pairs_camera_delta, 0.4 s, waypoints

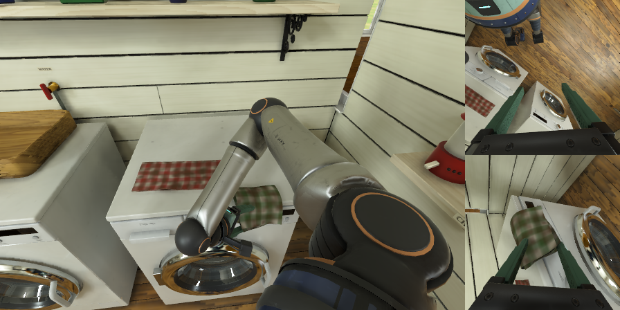R 37 183 584, 49 12 86, -41 91 10, 60. L -357 142 109, 0 77 63, -63 49 -60, 80. Camera 1361, 0 -77 -63

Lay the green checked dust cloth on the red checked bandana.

R: position x=-23 y=+1 z=-6 rotation rx=-0.5 ry=+12.7 rz=+10.3 | L: position x=+0 y=+0 z=+0
